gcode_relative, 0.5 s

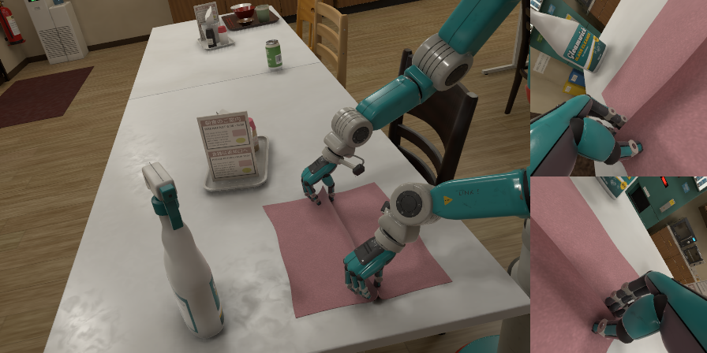R 410 -172 11, 3 1 -100, 100 3 3, 16, tips 9 3 82, 14 29 81, 2 29 83, -8 29 81, -18 30 72. L 401 70 11, 2 0 -100, -100 -3 -2, 14, tips 9 -7 82, 14 -28 81, 3 -33 83, -8 -29 81, -18 -30 72. Camera 541 549 531, -4 -85 -52, -98 14 -15

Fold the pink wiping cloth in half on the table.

T1 G91 G1 X-0.6 Y-0.1 Z0.3 A0.0 B0.0 C0.0 S0.0
T1 M100 (thumb) 0.3 22.5 -4.1
T1 M100 (index) -1.3 -5.2 -1.6
T1 M100 (middle) 0.9 -3.5 -2.1
T2 G91 G1 X-0.6 Y-0.1 Z0.3 A0.0 B0.0 C0.0 S0.0
T2 M100 (thumb) 2.2 -21.6 -4.2
T2 M100 (index) -1.2 8.3 -3.6
T2 M100 (middle) -0.2 2.6 -2.0
